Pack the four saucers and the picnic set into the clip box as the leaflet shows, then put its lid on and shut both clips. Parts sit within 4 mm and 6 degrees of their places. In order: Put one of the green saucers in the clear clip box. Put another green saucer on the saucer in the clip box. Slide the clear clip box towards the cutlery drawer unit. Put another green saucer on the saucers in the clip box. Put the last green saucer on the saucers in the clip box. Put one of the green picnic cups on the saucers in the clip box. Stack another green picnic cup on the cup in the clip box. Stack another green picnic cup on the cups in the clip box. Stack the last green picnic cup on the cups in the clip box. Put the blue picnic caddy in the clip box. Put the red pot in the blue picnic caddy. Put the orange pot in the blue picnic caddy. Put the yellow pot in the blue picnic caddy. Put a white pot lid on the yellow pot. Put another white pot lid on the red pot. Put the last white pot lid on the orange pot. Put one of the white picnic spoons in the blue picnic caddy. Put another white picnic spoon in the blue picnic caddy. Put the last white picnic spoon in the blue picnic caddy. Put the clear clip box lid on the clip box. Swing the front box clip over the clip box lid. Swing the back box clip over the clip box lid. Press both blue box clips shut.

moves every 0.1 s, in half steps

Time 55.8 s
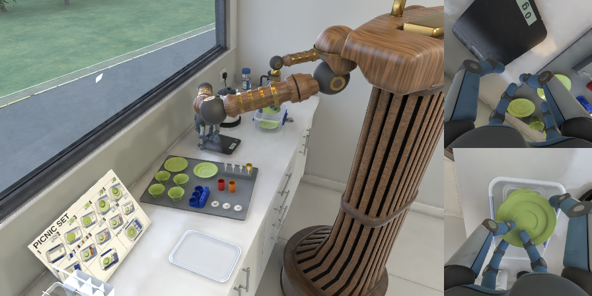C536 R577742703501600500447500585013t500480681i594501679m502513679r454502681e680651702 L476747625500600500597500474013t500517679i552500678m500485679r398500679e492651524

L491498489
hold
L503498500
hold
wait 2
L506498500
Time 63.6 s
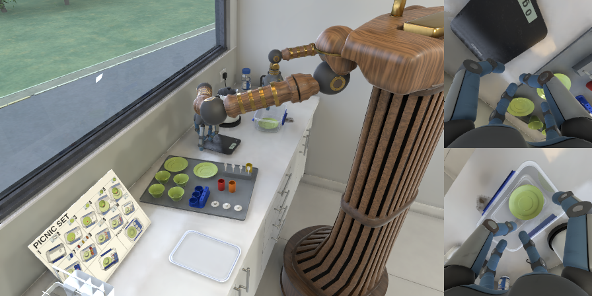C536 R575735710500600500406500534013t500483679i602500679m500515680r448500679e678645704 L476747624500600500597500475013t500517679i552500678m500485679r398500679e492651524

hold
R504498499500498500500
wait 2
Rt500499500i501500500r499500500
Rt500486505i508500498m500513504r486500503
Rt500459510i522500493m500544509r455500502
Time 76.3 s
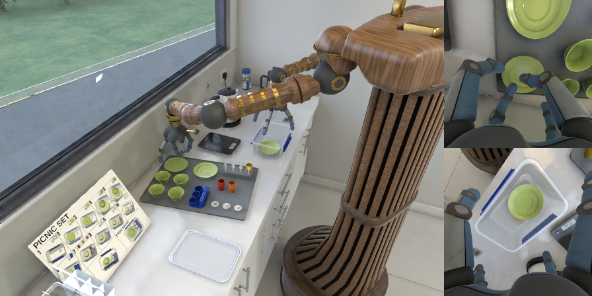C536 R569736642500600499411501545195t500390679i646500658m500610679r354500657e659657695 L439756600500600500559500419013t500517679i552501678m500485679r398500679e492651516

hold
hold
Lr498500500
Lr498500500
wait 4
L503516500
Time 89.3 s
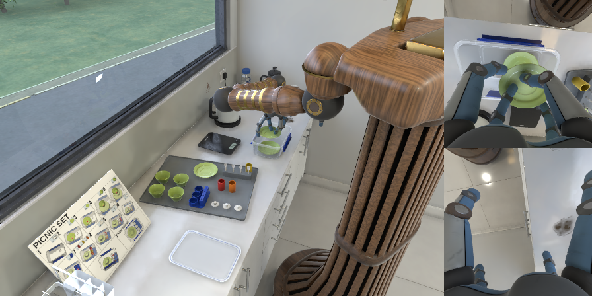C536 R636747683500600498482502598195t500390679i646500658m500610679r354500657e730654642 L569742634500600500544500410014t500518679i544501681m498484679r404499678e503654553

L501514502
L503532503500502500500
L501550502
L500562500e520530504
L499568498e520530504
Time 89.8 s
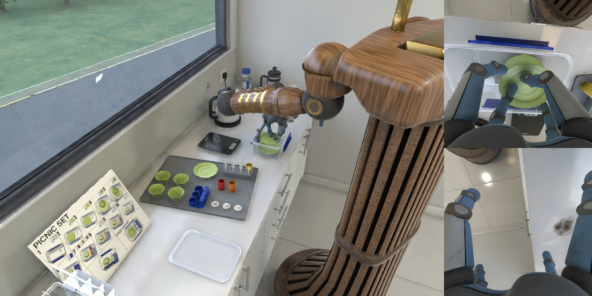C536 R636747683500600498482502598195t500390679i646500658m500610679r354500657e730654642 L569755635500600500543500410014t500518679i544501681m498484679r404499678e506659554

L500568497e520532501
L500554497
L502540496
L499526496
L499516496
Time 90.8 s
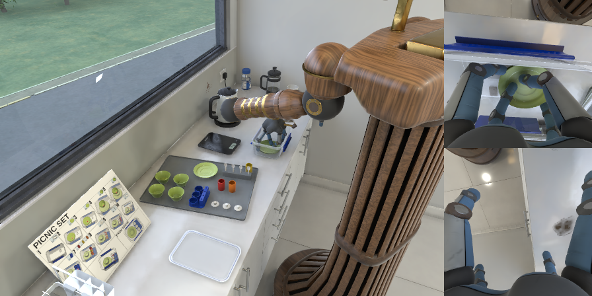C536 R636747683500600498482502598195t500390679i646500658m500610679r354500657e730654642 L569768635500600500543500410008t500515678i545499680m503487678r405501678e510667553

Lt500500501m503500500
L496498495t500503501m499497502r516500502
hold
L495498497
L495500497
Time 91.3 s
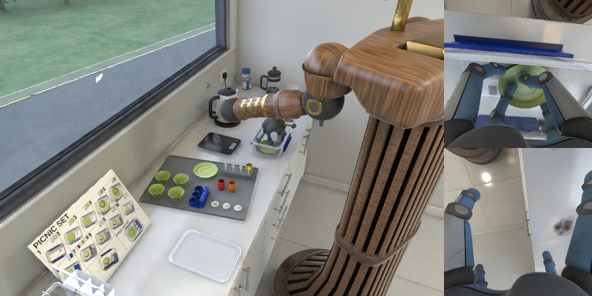C536 R636747683500600498482502598195t500390679i646500658m500610679r354500657e730654642 L569767635500600500543500410008t500515678i545499680m503488678r405501678e510667553

hold
L497502497
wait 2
Li506500500m496497501r495500500
Lt500504502i509500500m493494502
L499500496t500506503i509500500m491492503
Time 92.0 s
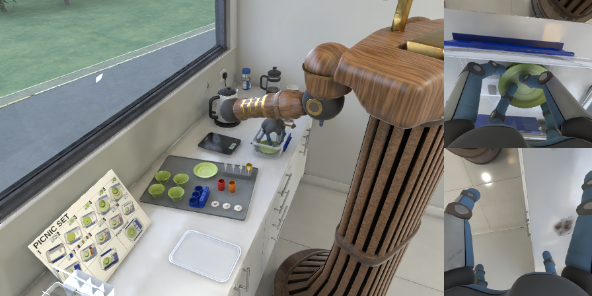C536 R636747683500600498482502598195t500390679i646500658m500610679r354500657e730654642 L568768635500600500543500410012t500517679i549499680m499485679r402501678e510667553

Lt500503501i508500500m497497501r496500500
L500498497500498500500t500499500i500500501m503501500r496500500
Lt500497498i497500500m508505498r495500500
Li495500500m510507497r494500499
Lm504504499r493501499
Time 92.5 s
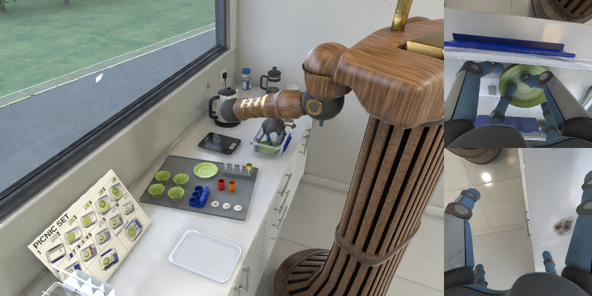C536 R636747683500600498482502598195t500390679i646500658m500610679r354500657e730654642 L568768635500600500544500410011t500517678i552499680m503486678r399501679e510667553

Lm499500500r493501498
Lt500501501m496498501
Lm495496502r497501498
Lm498498501r498501498
Lr499500498
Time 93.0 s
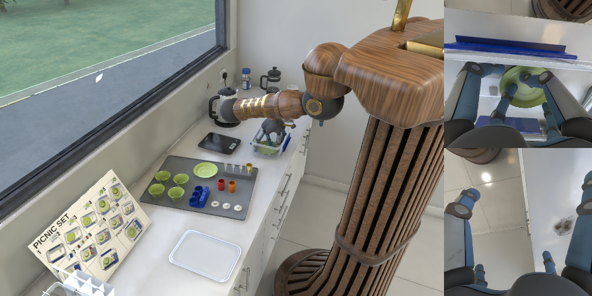C536 R636747683500600498482502598195t500390679i646500658m500610679r354500657e730654642 L568768635500600500544500410013t500517679i551499680m500485679r395502677e510667553

L499500496r502500499
Lr504499501
L500502497r506499502
Lr503499502
L502502496r500500501
L503502495m500499500r498501501
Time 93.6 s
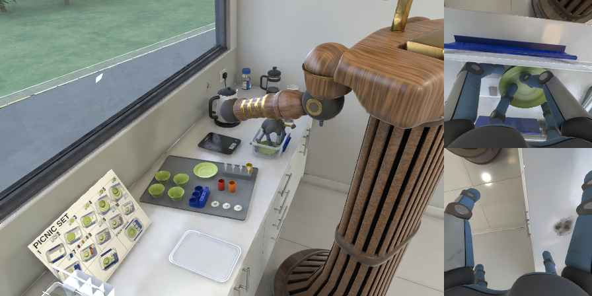C536 R636747683500600498482502598195t500390679i646500658m500610679r354500657e730654642 L568768634500600500544500410012t500517679i551499680m500486679r399501679e510667553

L505502493m501498500
L506500495
Lm501498500r501500499
L502502496
Lt500502501m500499501
Lt500503502m499500502
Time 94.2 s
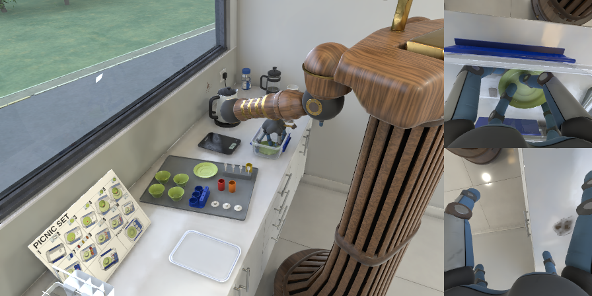C536 R636747683500600498482502598195t500390679i646500658m500610679r354500657e730654642 L569768634500600500544500410012t500516678i550498680m501485678r399502678e510667553

Lt500504502i499500500m499503501
Lt500505502m498503501
hold
Lm498499500
L500498497t500503501m499495500
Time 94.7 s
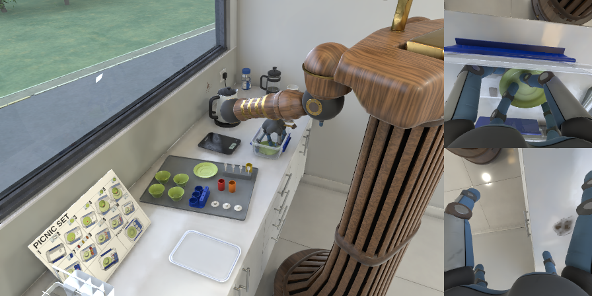C536 R636747683500600498482502598195t500390679i646500658m500610679r354500657e730654642 L569768634500600500544500410011t500518679i550498680m499488679r398502678e510667553

L502484499
L501468502t500497499m501498500
L501452502t500496499i501500500r500499501
L500506494t500497499i502501499m501501500
Lr500499501
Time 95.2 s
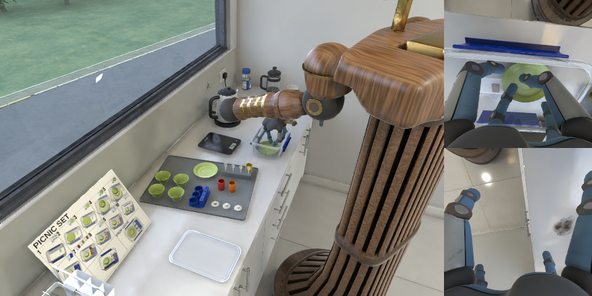C536 R636747683500600498482502598195t500390679i646500658m500610679r354500657e730654642 L570766634500600500544500410012t500517679i550499680m500485679r398501679e509666553

hold
Li502501499
hold
L500492497r500499500
L501460502e496476511
L504424505e489460515
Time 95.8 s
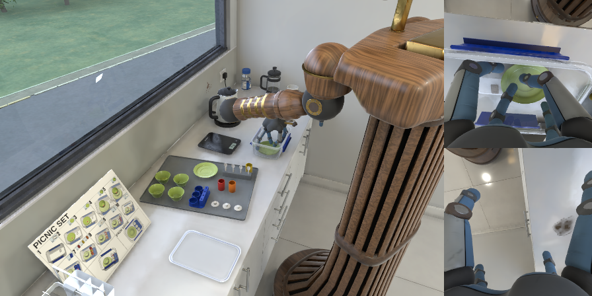C536 R636747683500600498482502598195t500390679i646500658m500610679r354500657e730654642 L570762634500600500544500410012t500517679i553500679m500485679r398500679e509665553

L503404503e485454513
L495402497e481454506
L466416479500498500500e464460484
L434438462500496500500e447470458
L411462450499494498500e440482441
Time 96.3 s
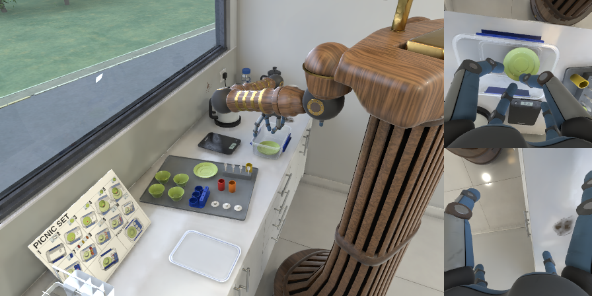C536 R636747683499600498482502598195t500390679i646500658m500610679r354500657e730654642 L563740632499600501545501411012t500517679i553500679m500485679r398500679e499654549

L401478446499494498500e441486432
L399490445497494500500
L401494446
L403498444498496501500e457494426
L403498444498494501500e459490427
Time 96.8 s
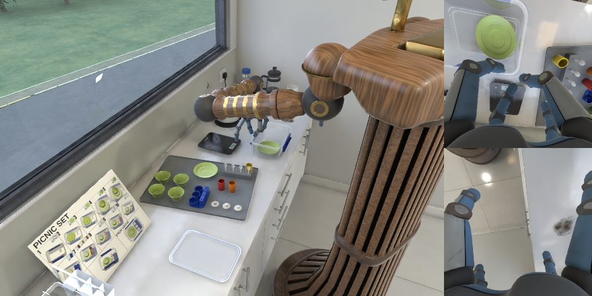C536 R636747683499600498482502598195t500390679i646500658m500610679r354500657e730654642 L536737617500600501549501413012t500517679i553500679m500485679r398500679e484651528

L401498446500494500500e462490424
L403500444500494500500e468492427
L404506446498494501500e473494430
L406514447498494501500e479498433
L407522449e484504437
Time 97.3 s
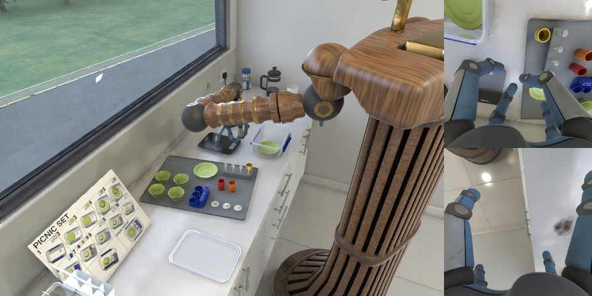C536 R636747683499600498482502598195t500390679i646500658m500610679r354500657e730654642 L510738603500600501554501416012t500517679i553500679m500485679r398500679e475649506

L408532450500496500500e490510440
L412546452500494500500e494514444
L415552452500494500500e499520453
L422550457e500518460
L432542462500496500500e500514470
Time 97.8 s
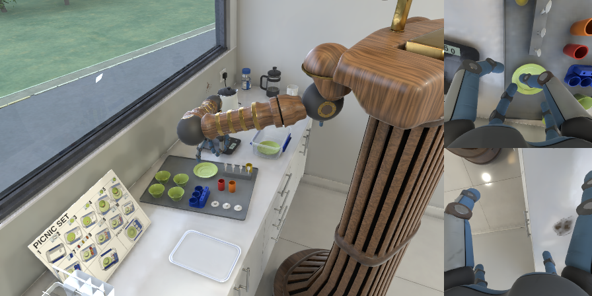C536 R636747683500600498482502598195t500390679i646500658m500610679r354500657e730654642 L486750591500600500557500418012t500517679i553500679m500485679r398500679e473653490

L454528472
L474516480
L489506491500500503500
L497502497
hold
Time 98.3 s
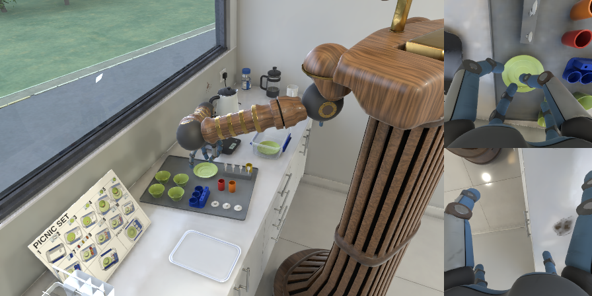C536 R636747683500600498482502598195t500390679i646500658m500610679r354500657e730654642 L479755587500600500558500419012t500517679i553500679m500485679r398500679e473655486

hold
L499498498
hold
Li505500500r497500500
hold
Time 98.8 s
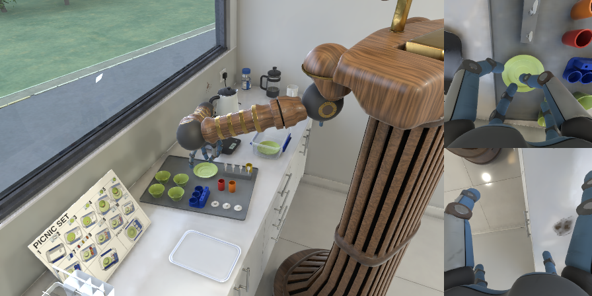C536 R636747683500600498482502598195t500390679i646500658m500610679r354500657e730654642 L479755587500600500558500419012t500517679i554500679m500485679r397500679e473655486

Lr497500500
Lr497500500
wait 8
L504498499
hold
hold
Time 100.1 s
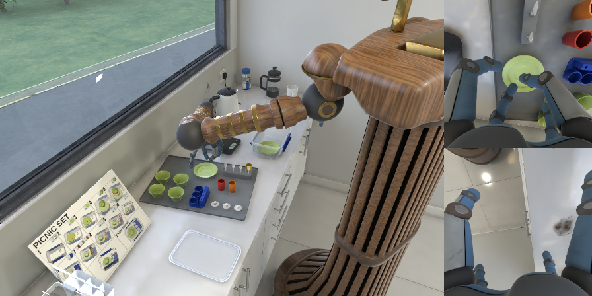C536 R636747683500600498482502598195t500390679i646500658m500610679r354500657e730654642 L479755587500600500558500419012t500517679i558500679m500485679r392500679e473655487

hold
L502518499
L503540500
L504556502
L504562502e514532519
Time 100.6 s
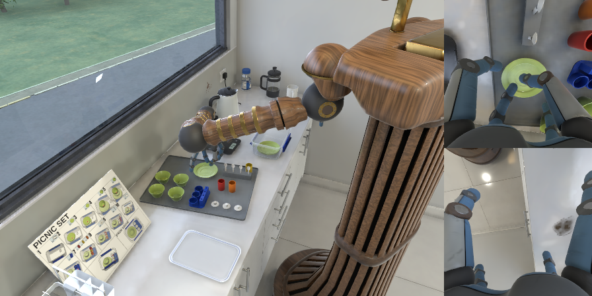C536 R636747683500600498482502598195t500390679i646500658m500610679r354500657e730654642 L480763588500600500558500419012t500517679i558500679m500485679r392500679e475659488

L502552499e512524516
L502532496e509518511
L502514496e505510506
hold
Lt500501500
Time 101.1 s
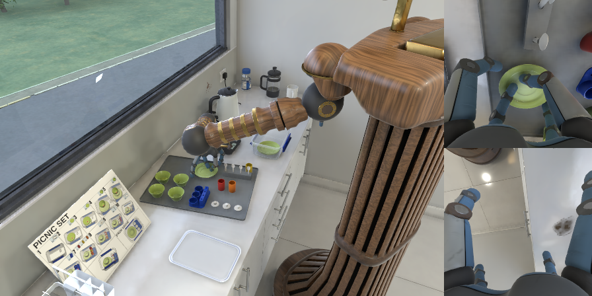C536 R636747683500600498482502598195t500390679i646500658m500610679r354500657e730654642 L480770588500600500558500419011t500516678i558500679m500486679r392500679e476663490

Lt500502501m501499501
Lt500503502i491500501r503500500
Lt500503502i493500501m501498501r504500500
Lt500504502i492500501r504500500
Li491500500m501497501r505500500
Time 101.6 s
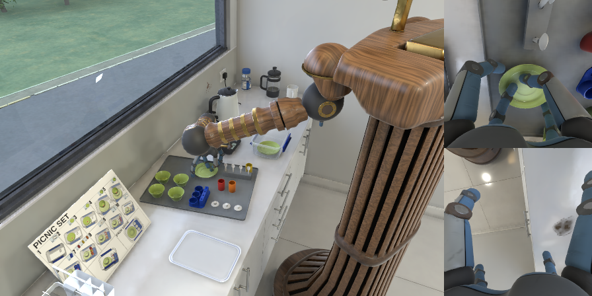C536 R636747683500600498482502598195t500390679i646500658m500610679r354500657e730654642 L480770588500600500558500419012t500517679i550500680m500486679r397500679e476663490

Lt500505502i490500499r505500500
Li491500499m500496502r505500500
Li492500499r506500500
hold
Lt500500501m500500501r507500500
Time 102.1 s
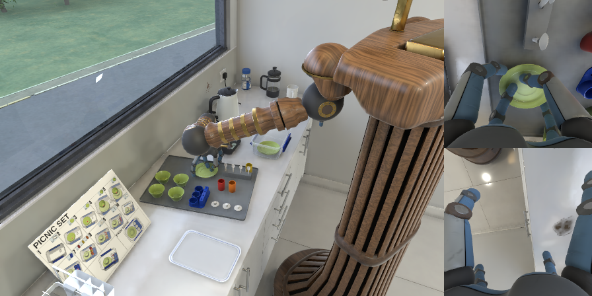C536 R636747683500600498482502598195t500390679i646500658m500610679r354500657e730654642 L480770588500600500558500419012t500517679i544500680m500485679r402500678e476663490

Li490500497r510500501
Li486500495r513500502
Lt500501500r516500503
Lm500499499
L500500497t500502499i486501495m500498499r516501502
L502482499
